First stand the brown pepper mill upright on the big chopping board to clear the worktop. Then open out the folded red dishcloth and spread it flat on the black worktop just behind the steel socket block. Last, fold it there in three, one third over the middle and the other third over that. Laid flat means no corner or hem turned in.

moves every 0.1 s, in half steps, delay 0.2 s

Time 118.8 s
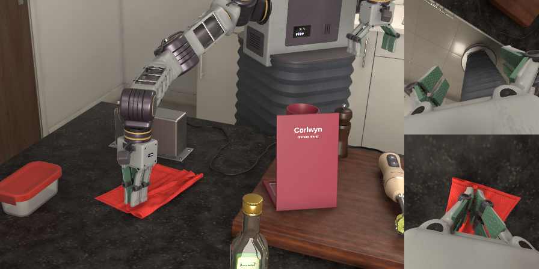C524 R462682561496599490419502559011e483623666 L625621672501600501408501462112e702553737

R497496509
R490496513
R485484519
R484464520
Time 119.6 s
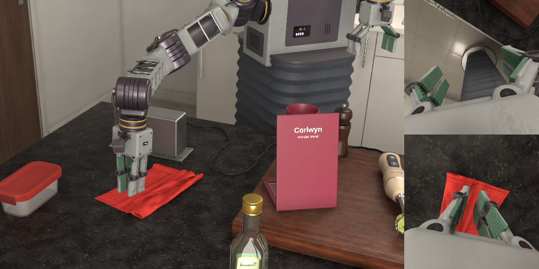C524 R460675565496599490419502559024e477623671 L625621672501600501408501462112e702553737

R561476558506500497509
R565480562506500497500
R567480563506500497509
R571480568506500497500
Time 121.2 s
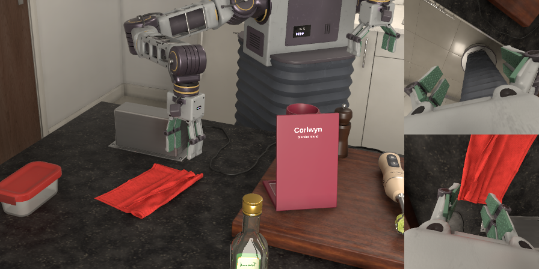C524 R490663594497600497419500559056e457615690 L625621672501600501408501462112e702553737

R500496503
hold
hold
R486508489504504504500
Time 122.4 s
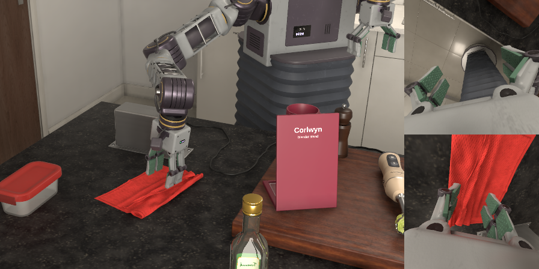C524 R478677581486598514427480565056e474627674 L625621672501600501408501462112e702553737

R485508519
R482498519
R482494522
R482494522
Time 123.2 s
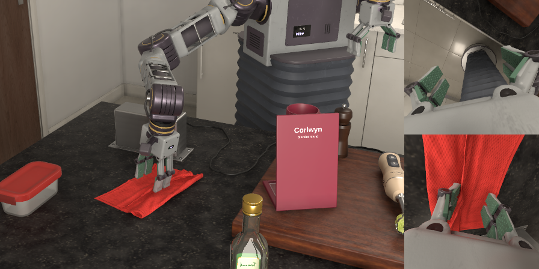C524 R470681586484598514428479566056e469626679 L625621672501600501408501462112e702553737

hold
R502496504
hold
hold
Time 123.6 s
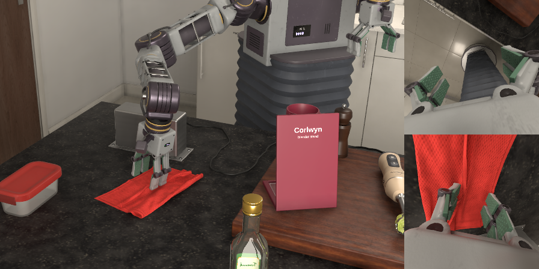C524 R468681588484598514428479566056e467625680 L625621672501600501408501462112e702553737

hold
hold
hold
hold
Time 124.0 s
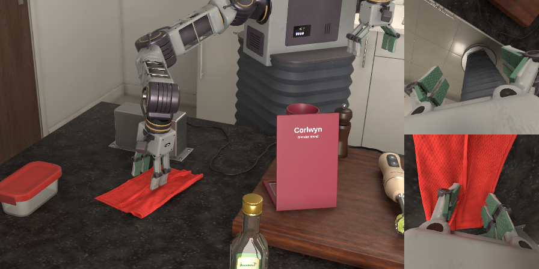C524 R468681588484598514428479566056e467625681 L625621672501600501408501462112e702553737

R502502504
R502506504
R500508503
R500506503
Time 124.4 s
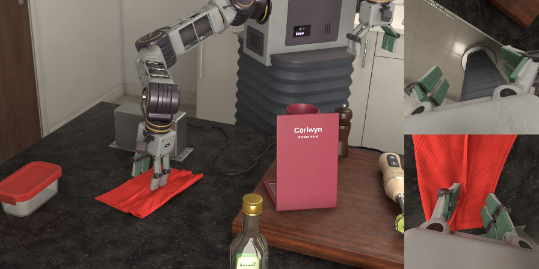C524 R468682588484598514428479566056e467625681 L625621672501600501408501462112e702553737

R502496504
hold
hold
hold
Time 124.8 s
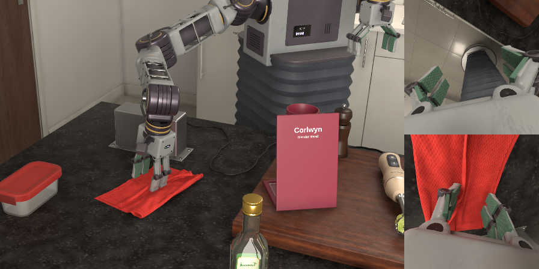C524 R468682588484598514428479566056e467625681 L625621672501600501408501462112e702553737

hold
hold
hold
R500494503
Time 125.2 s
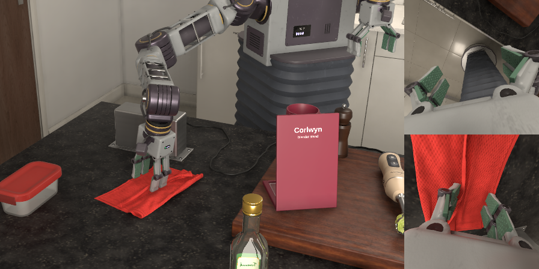C524 R468682588484598514428479566056e467625681 L625621672501600501408501462112e702553737

R503482503
R510468504
R537466519500496500500
R566474535500494500500
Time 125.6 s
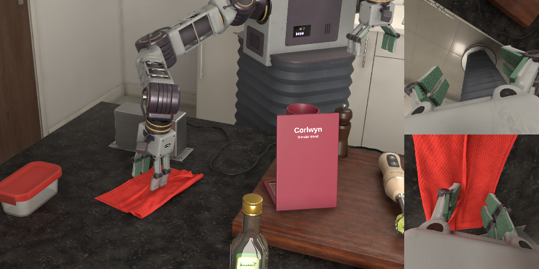C524 R469680588484598514428479566056e467625681 L625621672501600501408501462112e702553737

R582484548500494500500
R585494550500494500500
R560514538500494500500
R532532522501496499500
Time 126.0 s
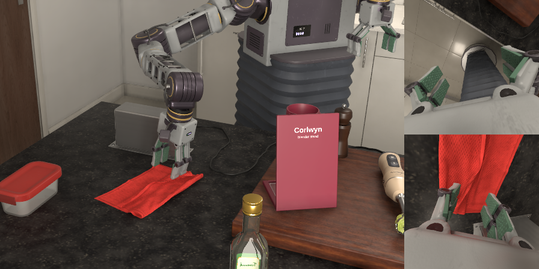C524 R483676595483598513425479563056e464623684 L625621672501600501408501462112e702553737

R505528515
R489512517
R481500520
R479494522
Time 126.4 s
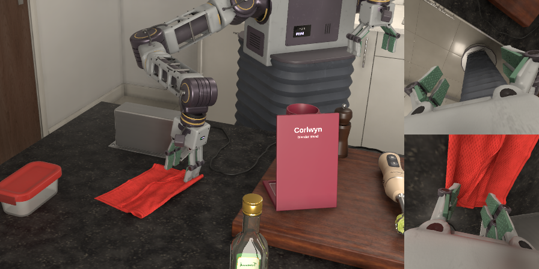C524 R489682600483598513423479561056e462624686 L625621672501600501408501462112e702553737

R479494522
R479492522
R478488520
R479480519
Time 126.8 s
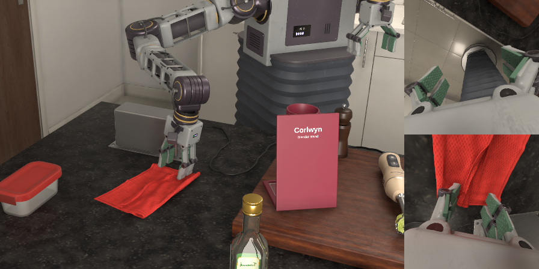C524 R484682604483598513423479561056e458619690 L625621672501600501408501462112e702553737

R485460513
R489440503499500499500
R495434485490498490500
R499438466480494481500
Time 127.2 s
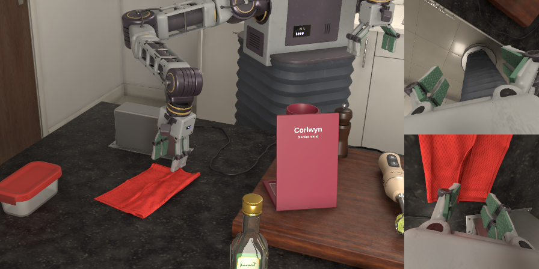C524 R480676606484598512423479561056e454612693 L625621672501600501408501462112e702553737

R499448463480494481500
R501462473484496485500
R502480486
R501490496497500497500
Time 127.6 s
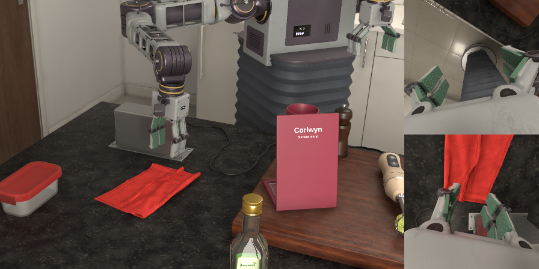C524 R480664599495600500420496559056e452604696 L625621672501600501408501462112e702553737

hold
hold
hold
hold
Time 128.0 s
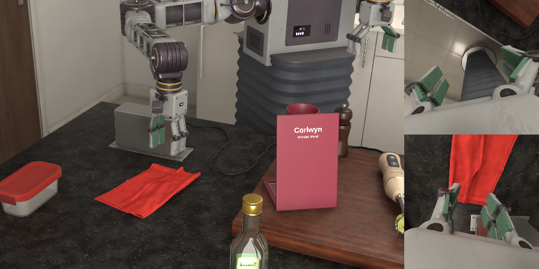C524 R480663597498600498419499559056e452604696 L625621672501600501408501462112e702553737

R500498506
R500498506
hold
R500496506
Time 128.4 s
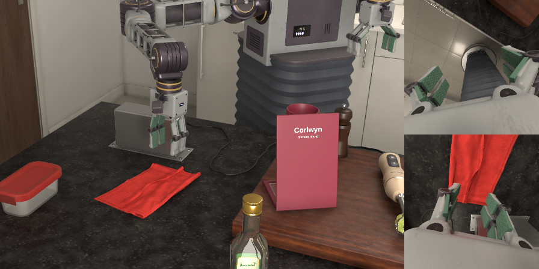C524 R480663597498600498419499559056e452603696 L625621672501600501408501462112e702553737

hold
hold
R483498492499500499495
R460498478499500499486
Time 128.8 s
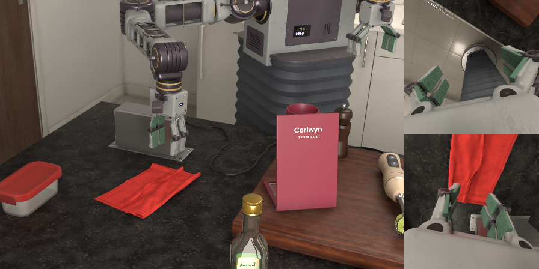C524 R480663598498600498419499559056e452603696 L625621672501600501408501462112e702553737

R441498466499502501500
R427500458499502501490
R423502457500502500500
R425502457499502501489
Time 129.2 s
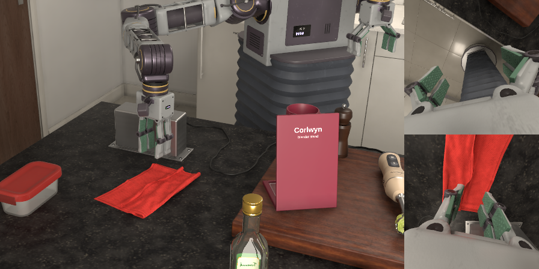C524 R469663591498600497420500560039e454608694 L625621672501600501408501462112e702553737

R435500461499502501500
R444500469500502503500
R447502472499502504494
R451516473497502503500
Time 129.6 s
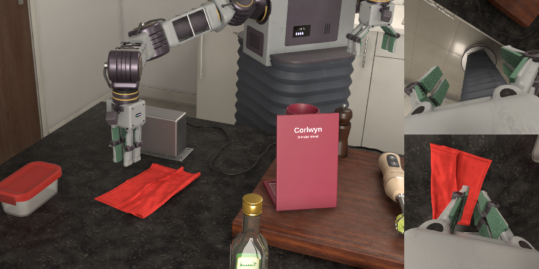C524 R453664581499600498421501561023e462618684 L625621672501600501408501462112e702553737

R456532474
R471538484
R490538496
R500526503
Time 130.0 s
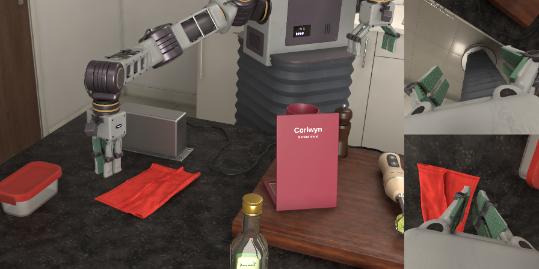C524 R443670575499600498421500562017e471619675 L625621672501600501408501462112e702553737

hold
R500496506
hold
hold
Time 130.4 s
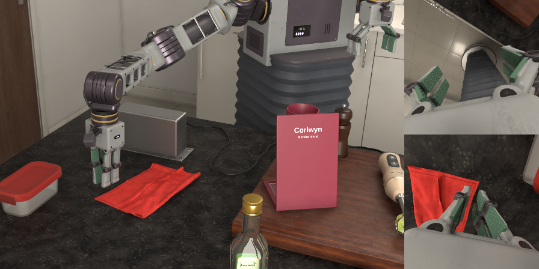C524 R443675574498600497421500562017e473621673 L625621672501600501408501462112e702553737

R502506504
R500518503499502501504
R497526503
R497526503499500501500
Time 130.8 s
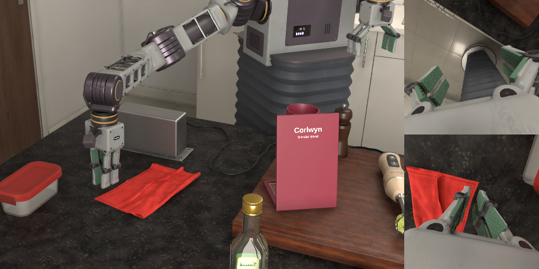C524 R442677574497600497422500562017e473621673 L625621672501600501408501462112e702553737

R499516504
R502504504
hold
hold
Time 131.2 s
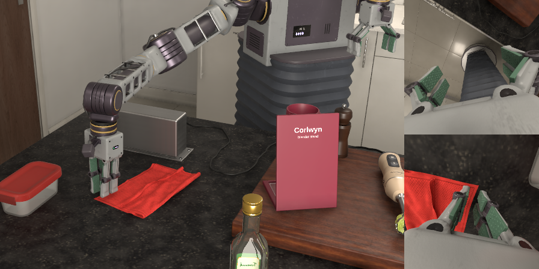C524 R441682574497600497422499562021e474622673 L625621672501600501408501462112e702553737

R503496506499500501503
R503496506499500501503
R502496507499500499497
R500500506
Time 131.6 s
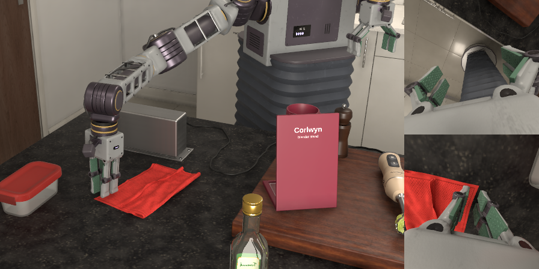C524 R441682574496600496422499562023e474623673 L625621672501600501408501462112e702553737

R502506504500500500500
R504508504
R503506506
R503496506
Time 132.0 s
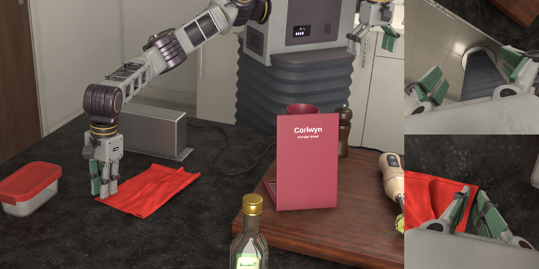C524 R441684574497600496422500562018e474623673 L625621672501600501408501462112e702553737

hold
R502496504
hold
hold
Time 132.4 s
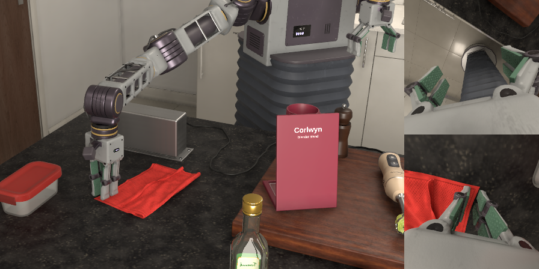C524 R442684574497600496422500562018e474623673 L625621672501600501408501462112e702553737

hold
hold
hold
R502498507500500500482
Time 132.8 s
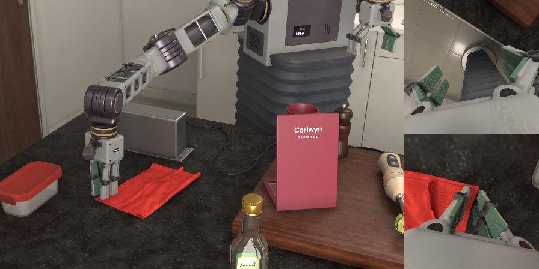C524 R441684574497600496422500562018e474623673 L625621672501600501408501462112e702553737

hold
hold
R502496504
R502496504
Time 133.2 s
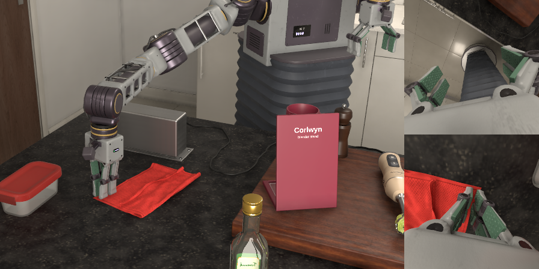C524 R441684574497600496422500562000e474623673 L625621672501600501408501462112e702553737

hold
R503496506
hold
hold
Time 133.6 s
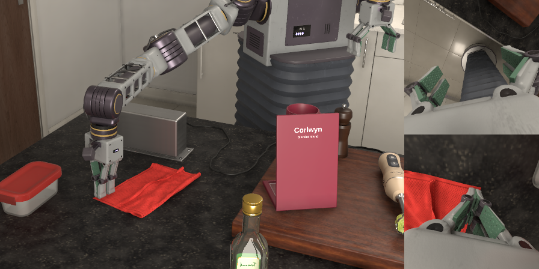C524 R441684574497600496422500562000e475623673 L625621672501600501408501462112e702553737

R502488504
R503482506499500501514
R503486506497500497512
R503492506497500494523
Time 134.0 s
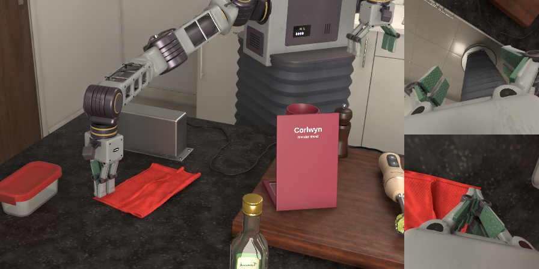C524 R441683574496600496422500562000e475623673 L625621672501600501408501462112e702553737

R503494506497500494500
R504494507497500494500
hold
hold
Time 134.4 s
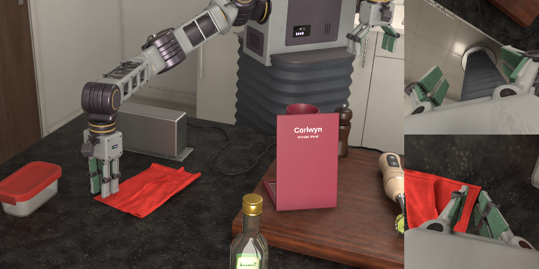C524 R442682574500600494422504562024e473623674 L625621672501600501408501462112e702553737

R502494504
hold
hold
hold
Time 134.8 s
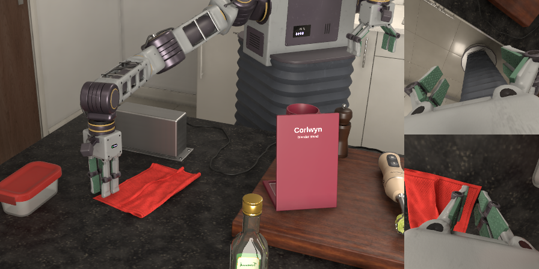C524 R442682574501600494422505562024e473623674 L625621672501600501408501462112e702553737

R503498506
R503502506
R503504506
R503504506
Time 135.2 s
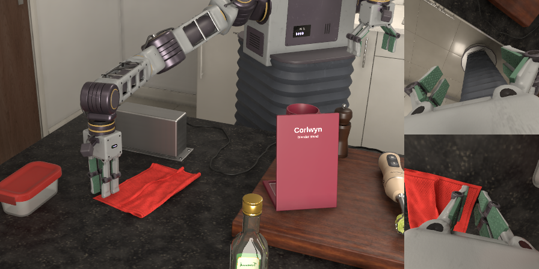C524 R442682574501600494422504562024e473623674 L625621672501600501408501462112e702553737

R502504504
R502504504
R503496506
hold
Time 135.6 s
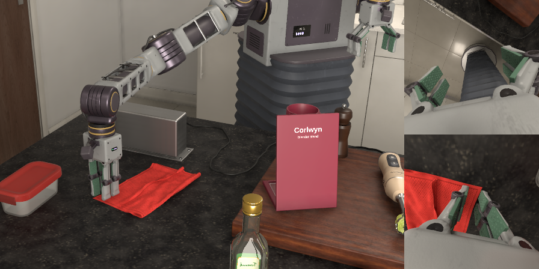C524 R442684574501600494422505562024e473623674 L625621672501600501408501462112e702553737

R502496504
hold
hold
hold
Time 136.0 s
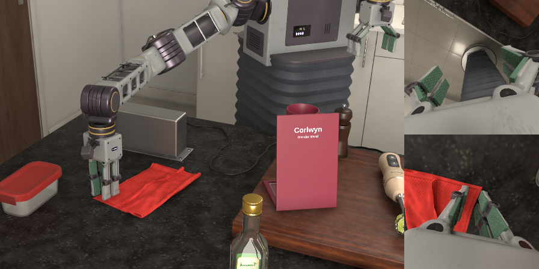C524 R442684574501600494422504562024e473624674 L625621672501600501408501462112e702553737

hold
hold
R502498504500500500488
hold
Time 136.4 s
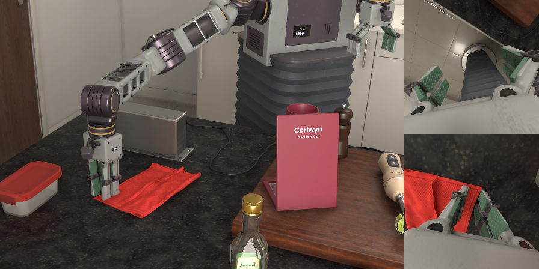C524 R442684574501600494422504562024e473624674 L625621672501600501408501462112e702553737

hold
hold
R502500507
hold
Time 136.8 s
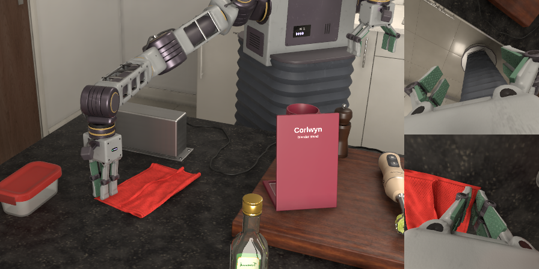C524 R442684574501600494422504562012e474623673 L625621672501600501408501462112e702553737

R503502506
hold
hold
hold
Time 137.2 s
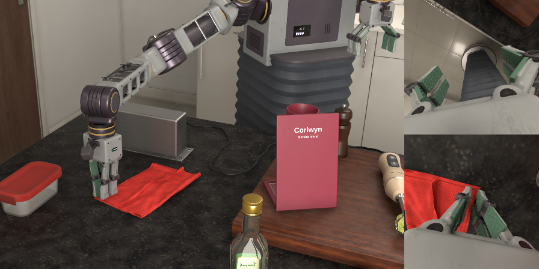C524 R442684574501600494422504562012e474623673 L625621672501600501408501462112e702553737

hold
hold
R502500504
hold
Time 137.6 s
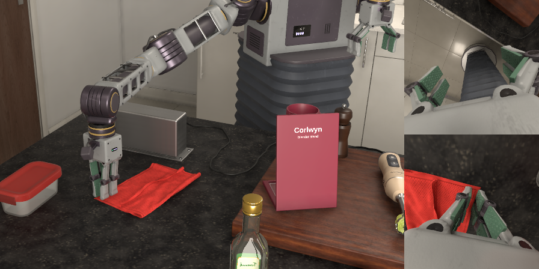C524 R442684574501600494422504562012e474623673 L625621672501600501408501462112e702553737

hold
hold
hold
hold
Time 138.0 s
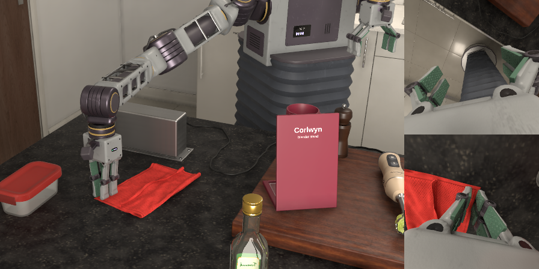C524 R442684574501600494422504562012e474623673 L625621672501600501408501462112e702553737

R503502506
hold
R502500504
hold
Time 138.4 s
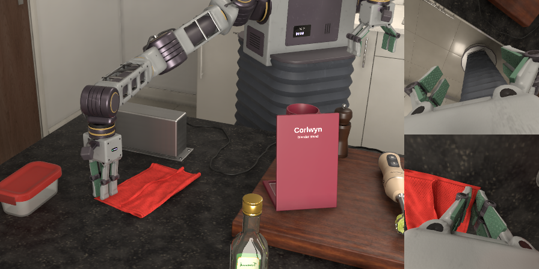C524 R442684574501600494422504562012e474623673 L625621672501600501408501462112e702553737

hold
hold
hold
hold
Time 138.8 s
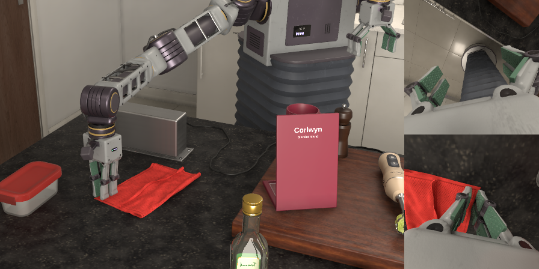C524 R442684574501600494422504562012e474623673 L625621672501600501408501462112e702553737

hold
hold
hold
hold
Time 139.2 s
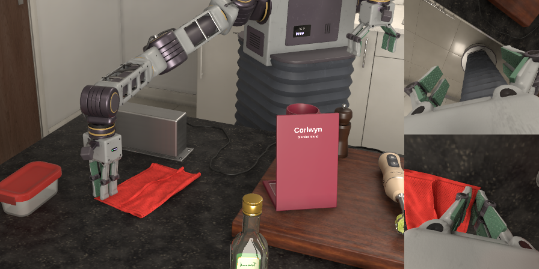C524 R442684574501600494422504562012e474623673 L625621672501600501408501462112e702553737

hold
hold
hold
hold
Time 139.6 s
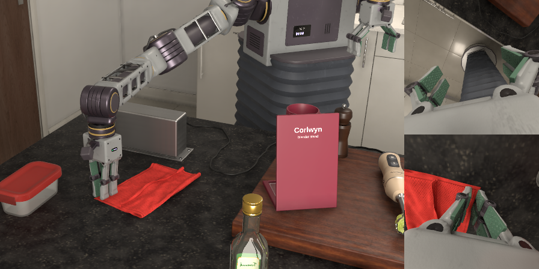C524 R442684574501600494422504562012e474623673 L625621672501600501408501462112e702553737

hold
hold
hold
hold
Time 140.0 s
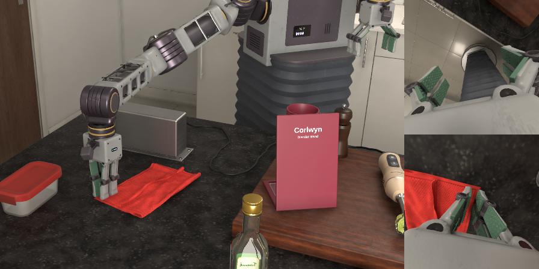C524 R442684574501600494422504562012e474623673 L625621672501600501408501462112e702553737

hold
hold
hold
hold
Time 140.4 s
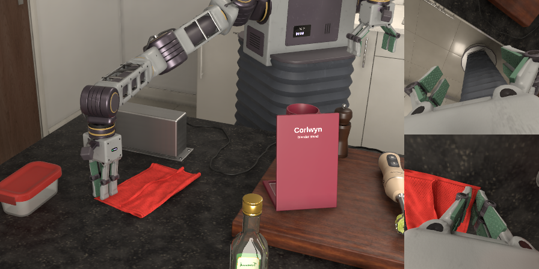C524 R442684574501600494422504562012e474623673 L625621672501600501408501462112e702553737

hold
hold
hold
hold
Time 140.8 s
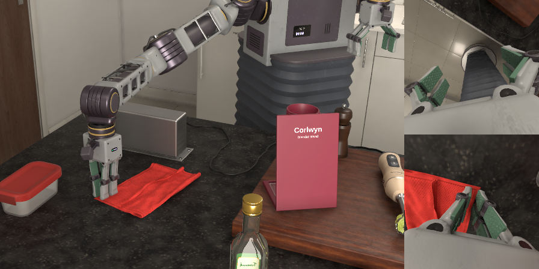C524 R442684574501600494422504562012e474623673 L625621672501600501408501462112e702553737

hold
hold
hold
hold
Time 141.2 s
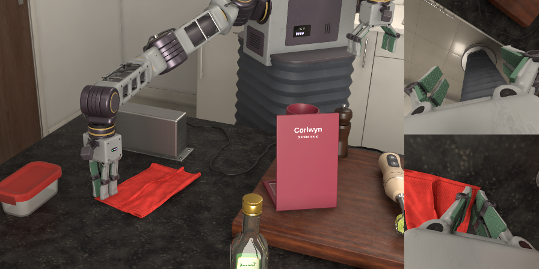C524 R442684574501600494422504562012e474623673 L625621672501600501408501462112e702553737

R503502506500500500494
R503500506500500500494
hold
R502500504499500501495
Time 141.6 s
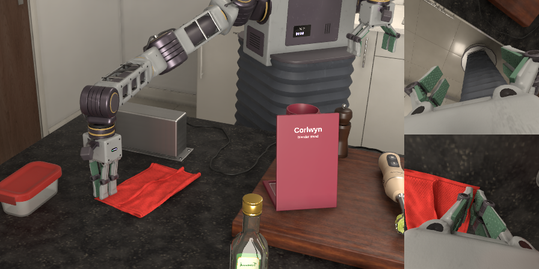C524 R442685574501600495422504562004e474623673 L625621672501600501408501462112e702553737

hold
hold
hold
hold
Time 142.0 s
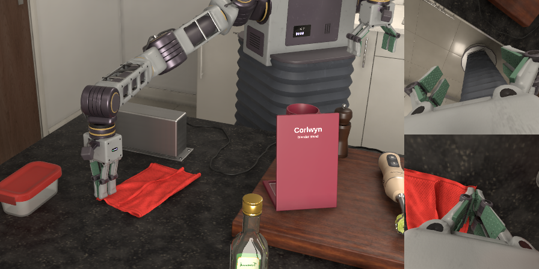C524 R442684574501600494422504562002e474624673 L625621672501600501408501462112e702553737

R504486504
R510468501503500503500
R518452495504500504500
R531446491506498508500
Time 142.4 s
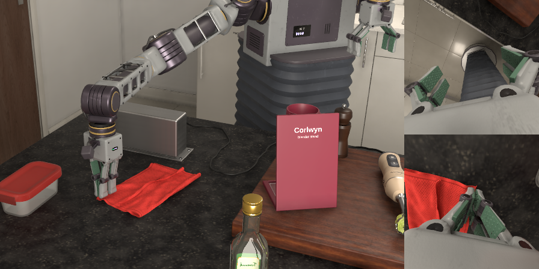C524 R442683574500600494422504562002e474623673 L625621672501600501408501462112e702553737

R541450483507498515500
R546458478508500521500
R552474475505502524500
R553486473503502525500
